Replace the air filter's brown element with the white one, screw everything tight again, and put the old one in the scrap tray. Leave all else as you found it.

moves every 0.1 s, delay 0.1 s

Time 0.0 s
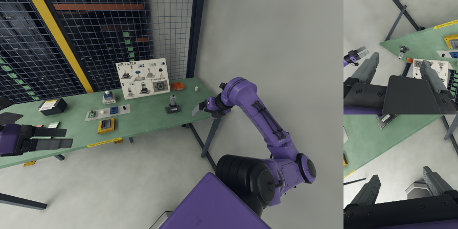C544 R538600349467587536594533506094e608604290 L412583305559566546424527559094e401525201

hold
B500500495
B500500484
B500500467
R502500500 B500500450
L502500502 B500500437
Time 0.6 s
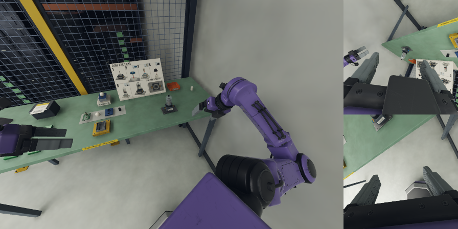C544 R538600349467587536594533506094e607604292 L412583305559566546424527559094e401525200

B500500429
R502500500 L502500501 B500500425
B500500426
B500500431
B500500440
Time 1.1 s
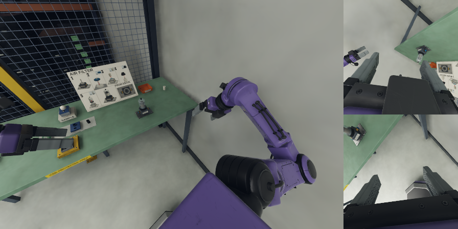C544 R538600349467587536594533507094e606605291 L412583305559566546424527559094e401525199

B500500453
B500500469
R498500499 L498500499 B501500486
R497499499 L497500498 B505500495
B515500496
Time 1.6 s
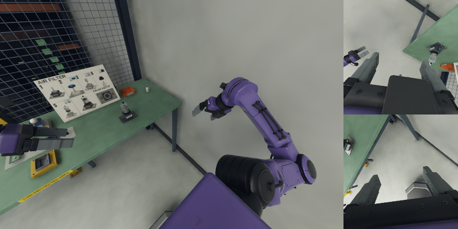C544 R538600349466587536594533507094e608605289 L412583305559566546424527559094e400525202

R497500501 L498500500 B527500492
B538500487
B547499483
B556499479
R500500501 B563499478
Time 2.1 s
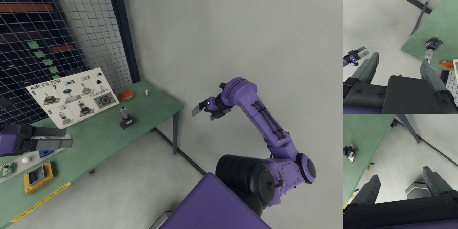C544 R538600349467587536594533507094e609604289 L412583305559566546424527559094e403525198

B568499477
B572498474
R500501501 B573498473
B572498475
B569498477
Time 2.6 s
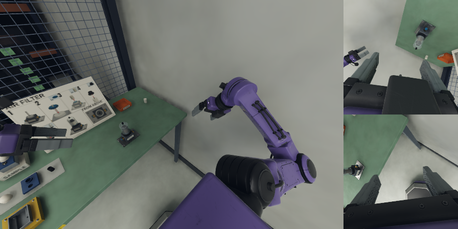C544 R538600349467587536594533506094e610604287 L412583305559566546424527559094e404525198

B565499477
B559499480
B550499482
R500499499 B541499485
B530499490
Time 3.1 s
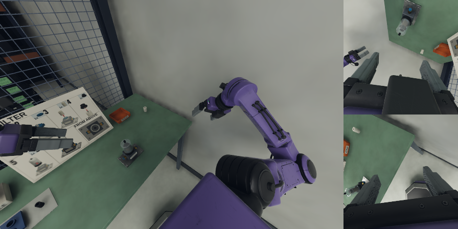C544 R538600349467587536594533506094e610604288 L412583305560566545424528559094e403525198

B519500494
hold
hold
hold
hold
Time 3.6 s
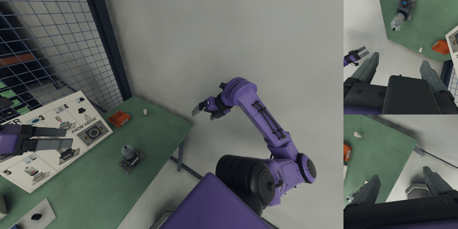C544 R538600349467587536594533506094e609604289 L412583305559566545424527559094e401525201

hold
hold
hold
hold
R500500500500500500460 L501499499501501501474
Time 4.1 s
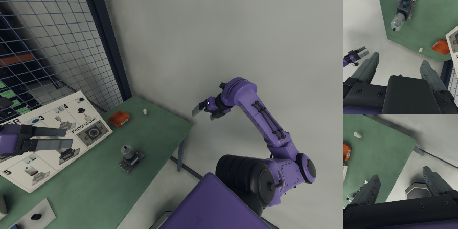C544 R538600349467587536594533506094e608604289 L412583305559566546424527559094e401525201

R496501503501499500460 L502498501505507506500
R491503506501499500472 L504497502511516512500
R488504508502499500500 L508494503520528521500
R486504509502499500500 L511492503527539528500
R484505510503498500500 L513491504532546533500
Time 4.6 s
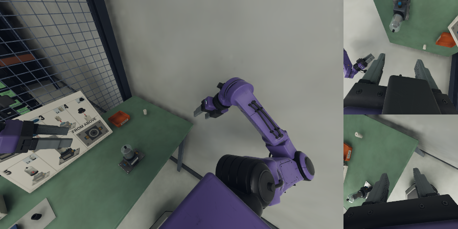C544 R535601351466587537594533508054e608604291 L413582305558569544433509574068e401525202

R481505512503497500500 L513491504534550535500
R477507514504497500500 L513492505534553536500
R475507516505497500500 L513493505533554535500
R473508517505497500500 L514494505532556535500e494508508
R473508517505497500500 L514496505531557534500
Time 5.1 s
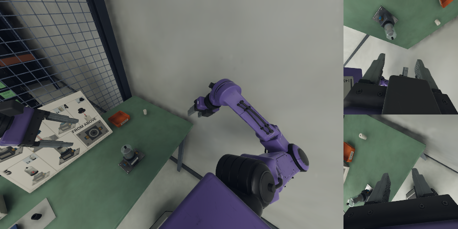C544 R528603355466586539594532512048e606603297 L417579307553576539492459591068e400526203

R473507517505496500500 L514497505531558533500
R472507517505496500500 L514499505530559532500
R472507517506496499500 L514501505528560531500
R472507517506496500500 L514502505527561530500
R472506517506496500500 L513504505526562530500e495513516
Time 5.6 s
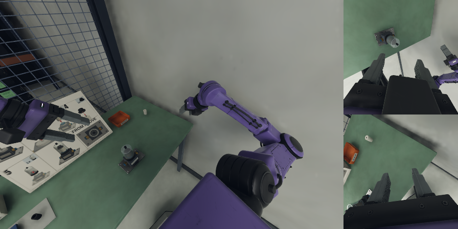C544 R518606362464583542593531518048e604598305 L423578309545583533570444544068e397530207

R471506516506496500500 L513504505525563529500e494514516
R471505516506496500500 L513506504524564528500e495515517
R470505516506496499500 L513507504522564527500e496515518
R471505516506496499500 L514509504521565525500
R470505516507496499500 L514510505520566525500
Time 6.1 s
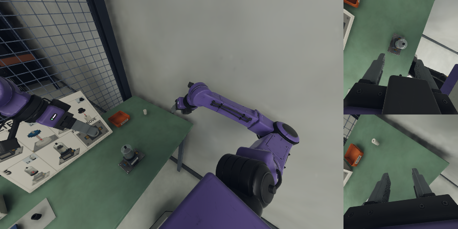C544 R507608368463580546593528525048e602591313 L428580310537589527588476459068e396535213

R470505515507496499500 L514512505519567524500
R470504514507496499500 L513514505518568523500e499518522
R470503514507495499500 L514515504516568522500e499520523
R469503514507495499500 L513516504515568521500e499522524
R469502513508495499500 L514518505513569520500e501522524
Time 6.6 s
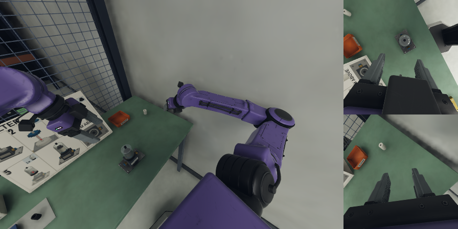C544 R495610374462577552591524533048e596581321 L433585312528594519515516402068e395541221

R468501513509495499500 L513520505512570519500e502524524
R468500512509495499500 L514521505511571518500e504525525
R468499511509495499500 L513522505510571517500e505526525
R468497510509495498500 L513523504509571516500e506527525
R468496508510494498500 L513525504507571515500e507528524
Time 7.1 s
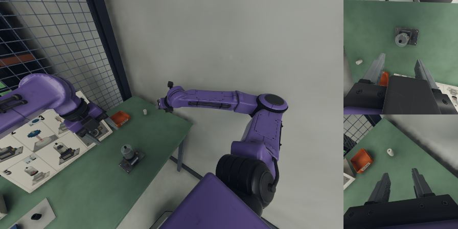C544 R484611379460572557590519540048e588570329 L438592314519597513435523427068e396550230

R468494506511494497500 L514526504506572514500e508529523
R469493505511494498500 L514528504504572512500e510531524
R471492504511494497500 L514529505503572511500e512532524
R474492502510495498500 L513531505502572511500e513534523
R478492501509495498500 L513532505501571510500e515533522
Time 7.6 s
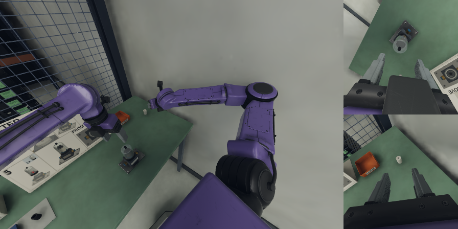C544 R471609382458565563587509549048e578562334 L443603316509599505403508521068e399561239

R482492499508496498500e483487504 L513531504500568509500e515533520
R484492498507497498500 L511527503499558507500e513529515
R486492498506497498500 L509520502499545505500e512523513
L505513501499529503500
hold
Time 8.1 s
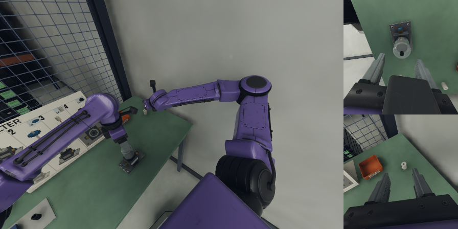C544 R465606381456560567584501554048e571556336 L448613318501600500446500584068e404573246

L501502500500506501500
hold
hold
L500500500
L499502500500499500497
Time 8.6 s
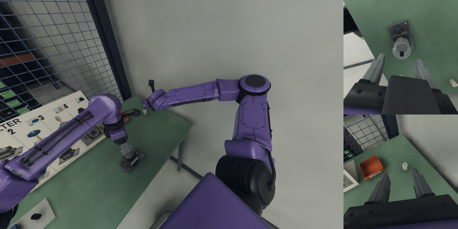C544 R464605381456559568584500554048e570556336 L448614318500600500454500589068e405574247

L496512499500498500497
L493524498500496500500
L493537498500495500500
L495545498500494500500e495528494
L497546499500494500500e498529496
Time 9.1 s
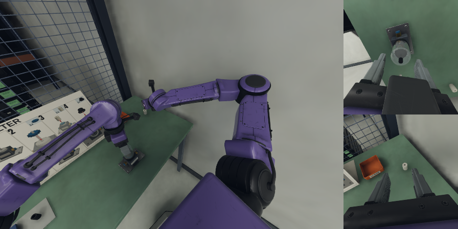C544 R464605381456559568584500554048e570556336 L446621317500600500450500587065e404577246

L499541499500494500500e499526496
R500500500 L500528499
hold
L500506500
hold
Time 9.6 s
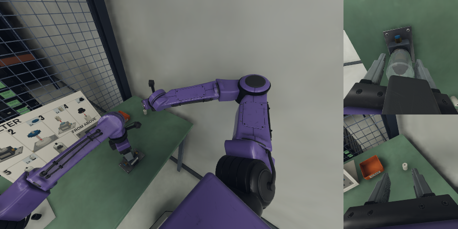C544 R464605381456559568584500554048e570556336 L446633317500600500445500584065e404586245

hold
hold
L500500500500500500472
hold
hold
hold
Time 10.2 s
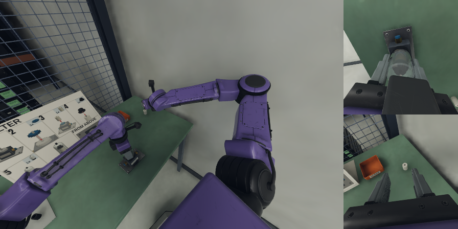C544 R464605381456559568584500554048e570556336 L446634317500600500445500584048e404586245

L499499500500496500500
L499499500500477500500
L499499500500455500500e497487499
L499499500500435500500
L499499500500425500500e499479502
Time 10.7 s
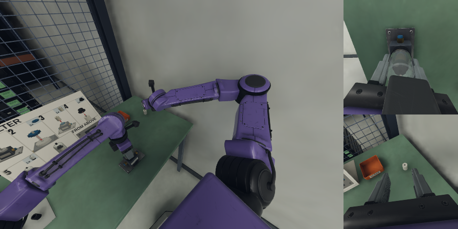C544 R464605381456559568584500554048e570556336 L446634317500600500427500569048e403585245

L499499500500422500500
L499499500500421500500e500476501
L499499500500422500500
L499499500500421500500e501476500
L499499500500422500500
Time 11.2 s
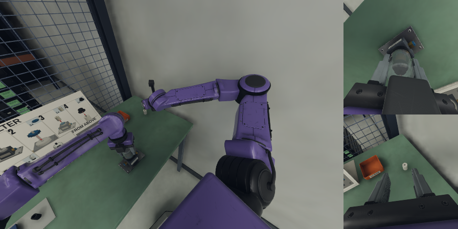C544 R464605381456559568584500554048e570556336 L446634317500600500401500485048e403576245

L499499500500421500500e503476500
L499499500500421500500
L499499500500421500500e506475501
L499499500500421500500
L499499500500422500500e509475502
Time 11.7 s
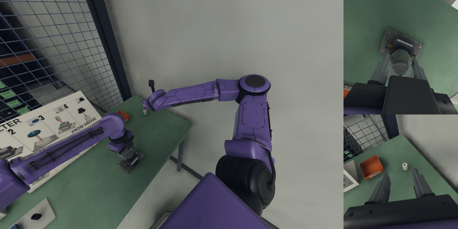C544 R464605381456559568584500554048e570556336 L446634317500600500471500404048e404566245

L499499500500422500500
L499500500500422500500e511475501
L499499500500421500500
L499499500500421500500e514475501
L499499500500421500500
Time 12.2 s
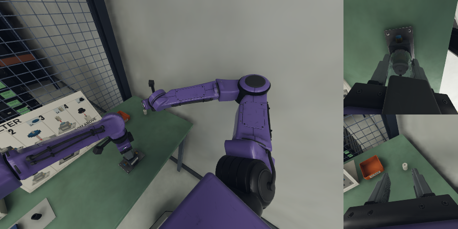C544 R464605381456559568584500554048e570556336 L446634317500600500567500426048e408557246

L499500500500421500500
L499500500500422500500e519475501
L499500500500422500500
L499500500500422500500e521478501
L499500500500421500500
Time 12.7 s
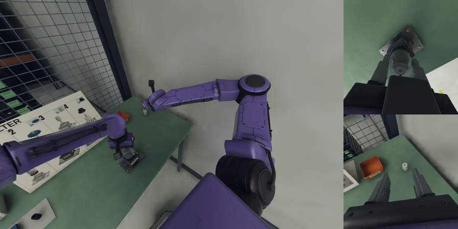C544 R464605381456559568584500554048e570556336 L446633317500600500600500508048e415547246

L499500500500421500500
L499500500500425500500e526480501
L499500500500444500500
hold
hold
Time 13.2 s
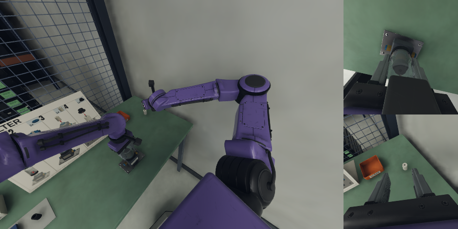C544 R464605381456559568584500554048e570556336 L446634317500600500544500590048e424539247

hold
hold
hold
L499500500500508500514
L499500500500520500500
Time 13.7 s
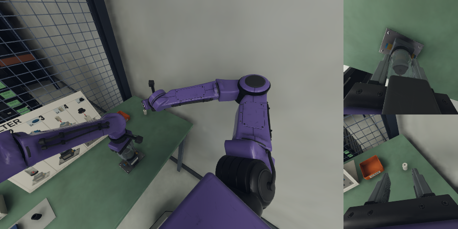C544 R464605381456559568584500554048e570556336 L446634317500600500537500593048e425538247

L500500500500540500500e484511499
L500500500500557500500
L500500500500570500500
L500500500500576500500e474523498
L500499500500578500500
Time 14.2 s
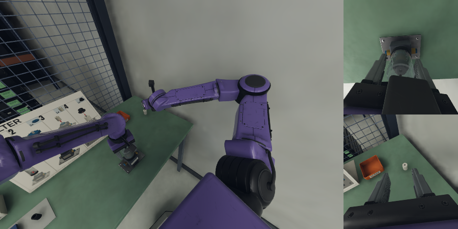C544 R464605381456559568584500554048e570556336 L446633317500600500583500556062e420542246

L500500500500579500500
L500500500500579500500e478526499
L500500500500579500500
L500500500500579500500e481528499
L500500500500579500500
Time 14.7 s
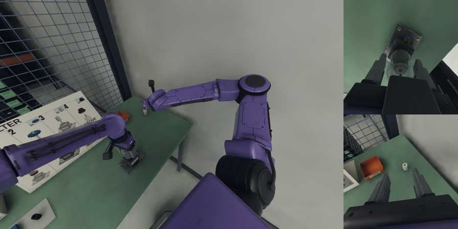C544 R464605381456559568584500554048e570556336 L446633317500600500594500467062e411551246

L500500500500579500500e485528498
L500500500500579500500
L500500500500579500500e488528498
L500500500500579500500
L500500500500579500500e491527498
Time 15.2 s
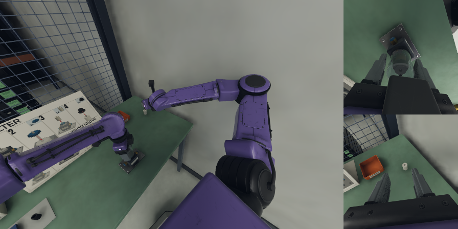C544 R464605381456559568584500554048e570556336 L446633317500600500509500400062e406561246

L500500500500579500500
L500500499500579500500e493528498
L500500499500576500500
L500500499500561500500
L500500500500542500475
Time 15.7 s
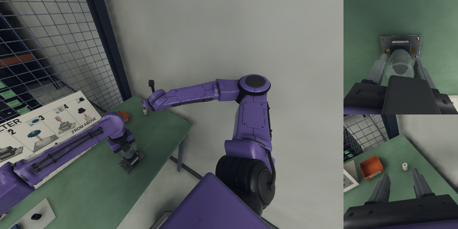C544 R464605381456559568584500554048e570556336 L446633317500600500420500440062e403571245

L500500500500524500500
L500500500500509500500
L500500500500484500500e501498501
L500500500500459500500
L500500500500438500500e502483500
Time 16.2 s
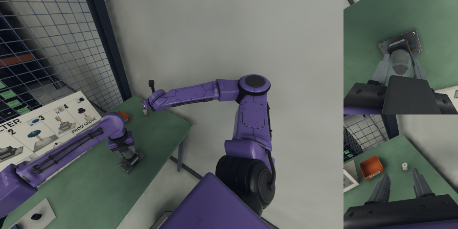C544 R464605381456559568584500554048e570556336 L446633317500600500409500458048e403574245

L500500500500428500500
L500500500500425500500e504477500
L500500500500424500500
L500500500500424500500e507475500
L500500500500423500500e508475500
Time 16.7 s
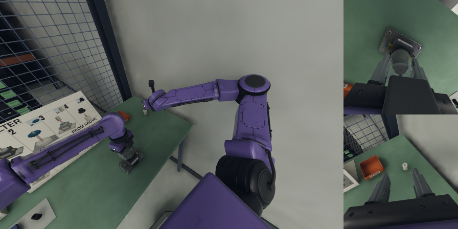C544 R464605381456559568584500554048e570556336 L446633317500600500479500402048e404566246

L500500500500423500500
L500500500500424500500e510476500
L500500500500424500500
L499500500500424500500e513475500
L499500500500423500500
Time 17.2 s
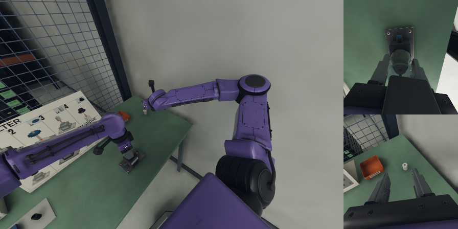C544 R464605381456559568584500554048e570556336 L446633317500600500563500423048e408556246

L499500500500423500500e517476501
L499500500500423500500
L499500500500424500500e520477501
L500500500500424500500
L500500500500424500500e523478501
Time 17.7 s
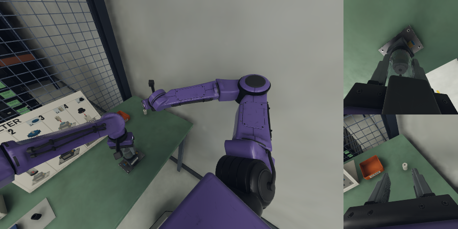C544 R464605381456559568584500554048e570556336 L446633317500600500598500521048e415546246

L500500500500423500500
L499500500500427500500
L499500500500445500500e519487501
hold
hold
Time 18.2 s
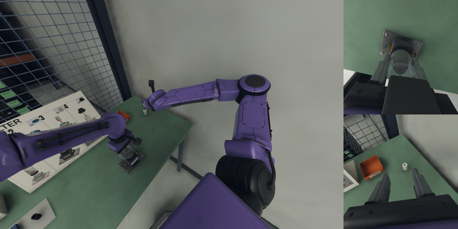C544 R464605381456559568584500554048e570556336 L446633317500600500544500590048e424538246

hold
hold
hold
L500500500500508500514
L500500500500520500500
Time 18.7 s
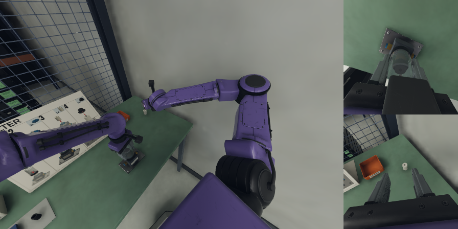C544 R464605381456559568584500554048e570556336 L446633317500600500537500593048e425538246

L500500500500540500500
L500500499500557500500e479515499
L500500499500570500500
L500500499500576500500e473524499
L499500500500578500500
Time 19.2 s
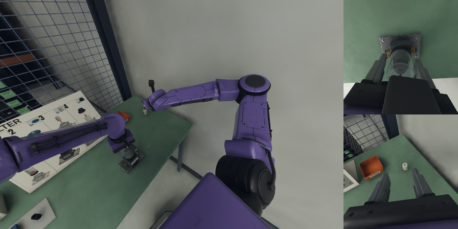C544 R464605381456559568584500554048e570556336 L446633317500600500583500556062e420541246

L500500500500579500500e477527500
L500500501500579501500
L500500500500579501500e481528500
L500500500500579500500
L500500500500579500500
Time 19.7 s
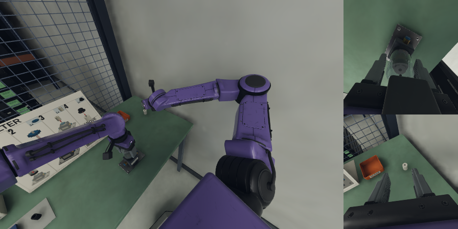C544 R464605381456559568584500554048e570556336 L446633317500600500590500457062e411551246

L499500500500579500500e486528500
L500500500500579500500
L500500500500579500500e488529499
L500500500500579500500
L500500500500579500500e492527499
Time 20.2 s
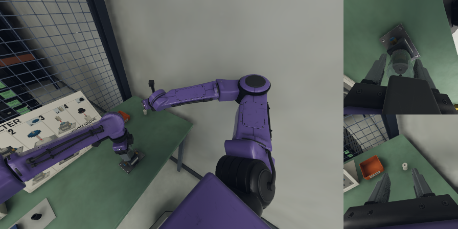C544 R464605381456559568584500554048e570556336 L446633317500600500509500400062e406561246

L500500500500579500500
L500500500500579500500e494526498
L500500500500576500500
L499501500500561500500e496522498
L500501499500542500475
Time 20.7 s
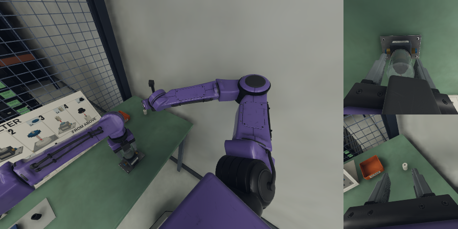C544 R464605381456559568584500554048e570556336 L446633317500600500420500440062e404571245

L500500500500524500500
L500500500501509500500
L500500500500484500500
L500500500500459500500e501488500
L500500500500438500500
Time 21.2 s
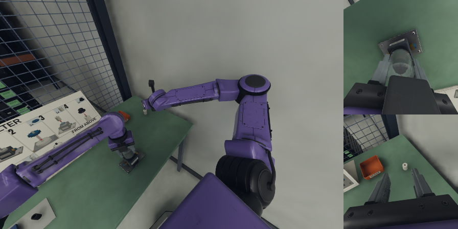C544 R464605381456559568584500554048e570556336 L446633317500600500409500458048e403574245

L500500500500428500500e503478500
L500500500500425500500
L500500500500424500500e505477500
L500500500500424500500
L500500500500424500500e508475500
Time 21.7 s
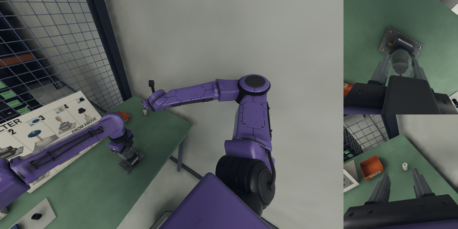C544 R464605381456559568584500554048e570556336 L446633317500600500469500405048e404566246

L500500500500423500500e509475500
L500500500500423500500
L500500500500423500500e512475501
L500500500500424500500
R500500500 L500500500500424500500e515475501
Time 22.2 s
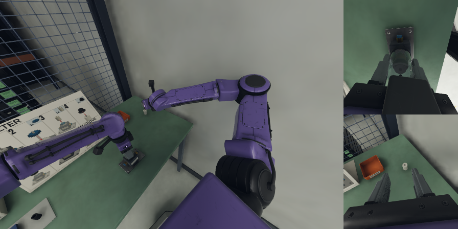C544 R464605381456559568584500554048e570556336 L446633317500600500571500429048e408556246

L500500500500424500500
L500500500500423500500e519476501
L500500500500423500500
L500500500500423500500e522478501
L499500500500424500500
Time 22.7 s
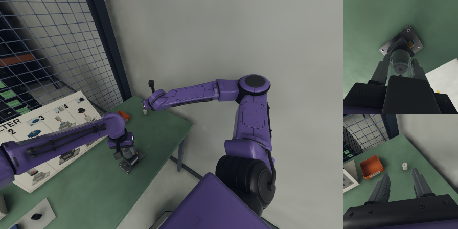C544 R464605381456559568584500554048e570556336 L446633317500600500598500521048e414546246

L499500500500424500500
L499500500500427500500e525481501
L499498500500446500500
L499497500500467500500
hold
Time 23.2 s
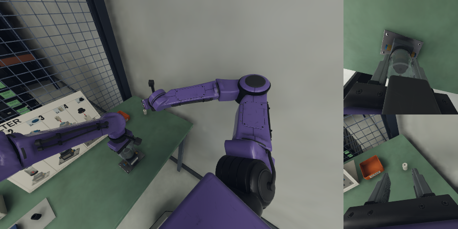C544 R464605381456559568584500554048e570556336 L446632317500600500544500590048e423538246

L500497500
hold
hold
hold
hold
L500490500500511500500
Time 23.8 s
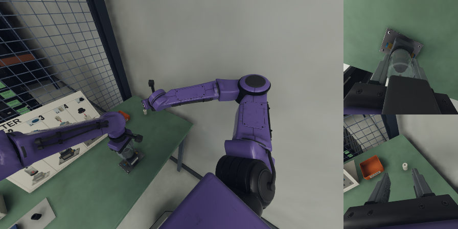C544 R464605381456559568584500554048e570556336 L446632317500600500536500593048e425537246

L500478500500524500500
L500463500500540500500
L499453499500552500500e480496487
L496451495500560500500e476498485
L492455490500564500500e471501483
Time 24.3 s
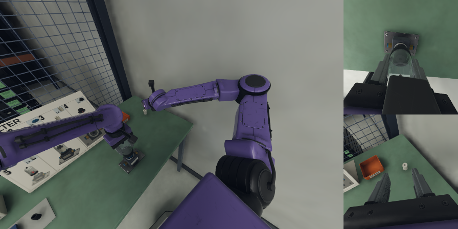C544 R464605381456559568584500554048e570556336 L446621317500600500570500571048e422536243

L484471479499566500500e464505478
L476487469499566500500e456510472
L470500460499566500500e450516467
L467508456500566500500e449520463
L469515458500566500500e452526465
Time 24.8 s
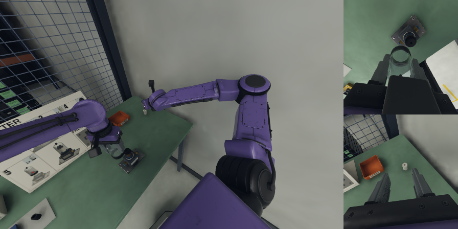C544 R464605381456559568584500554048e570556336 L439613308500600500600500494048e408538234

L473522463500567500500e458532469
L480533471500567501500e465539479
L486544480500566501500e472546489
L492553489500566501500e479550498
L496558495500564500500e485553504
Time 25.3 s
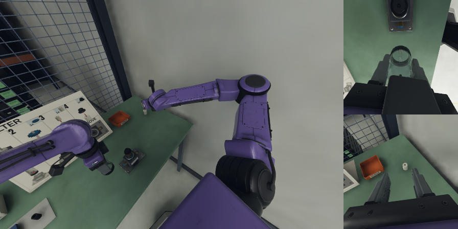C544 R464605381456559568584500554048e570556336 L431621296500600500566500425048e392550224

L499555498500556500500e490547505
L500547499500545500500e494540505
L501537499500529500500
L501527499500516500500
L501517499
